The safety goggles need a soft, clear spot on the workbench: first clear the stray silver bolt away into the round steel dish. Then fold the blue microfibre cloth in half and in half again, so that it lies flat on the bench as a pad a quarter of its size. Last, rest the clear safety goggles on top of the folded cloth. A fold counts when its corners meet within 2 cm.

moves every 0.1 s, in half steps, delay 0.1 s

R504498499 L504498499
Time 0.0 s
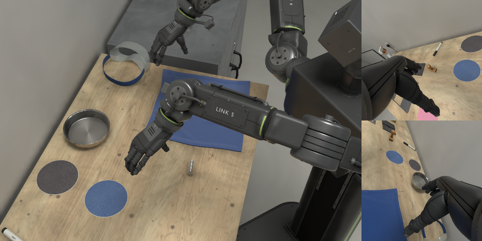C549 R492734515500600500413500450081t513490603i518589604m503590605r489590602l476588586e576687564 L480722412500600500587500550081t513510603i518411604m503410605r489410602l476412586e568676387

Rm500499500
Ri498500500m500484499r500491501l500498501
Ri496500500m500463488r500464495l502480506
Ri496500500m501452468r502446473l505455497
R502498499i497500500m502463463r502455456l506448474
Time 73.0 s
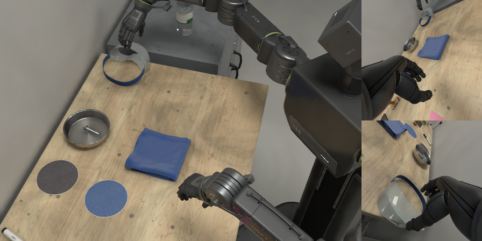C549 R456768575484599505449496414070t513498605i518581605m503580605r490581603l477582589e541724564 L511751401500600500564500423030t513482604i518439605m503439605r490439602l477437592e584722340

hold
hold
hold
R502518499
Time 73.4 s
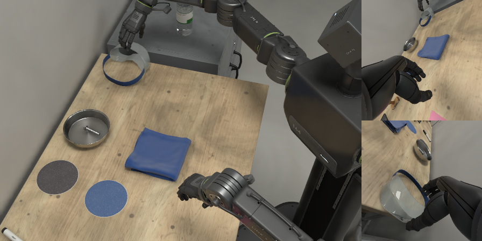C549 R456769576483598506448496415070t513498605i518581605m503580605r490581603l477582589e540724564 L511751401500600500564500423030t513482604i518439605m503439605r490439602l477437592e584722340

R502540499
R502554499
R504552499
R504534499
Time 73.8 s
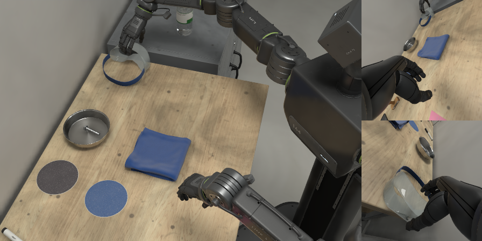C549 R456778576483598506448496415070t513498605i518581605m503580605r490581603l477582589e539725563 L511751401500600500564500423030t513482604i518439605m503439605r490439602l477437592e584722340

R504516499
hold
hold
hold
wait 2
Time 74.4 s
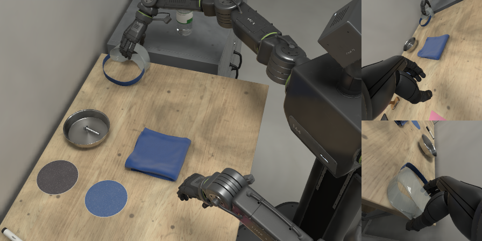C549 R456780576483598506448496415070t513498605i518581605m503580605r490581603l477582589e539725563 L511751401500600500564500423030t513482604i518439605m503439605r490439602l477437592e584722340

R503496498
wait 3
Rt500504500i500494500m500495500r500496500l500496502
hold
Rt500504500m500495500l500496502
Rt500504500i500494500m500495500r500496500l500496501
Rt500504500i500494500m500495500l500495501
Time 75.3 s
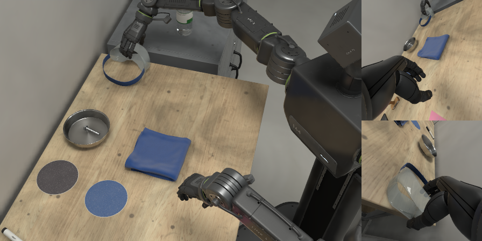C549 R456780576483598506448496415061t513502605i518575605m503575605r490577603l477577591e539725563 L511751401500600500564500423030t513482604i518439605m503439605r490439602l477437592e584722340

Rt500504500i500494500m500495500r500496500l500495500
Rt500504500i500495500m500495500r500496500l499502500
R504498499t500504500i500495500m500495500r500496500l499504499
Rt500504500i500495500m500495500r500496500
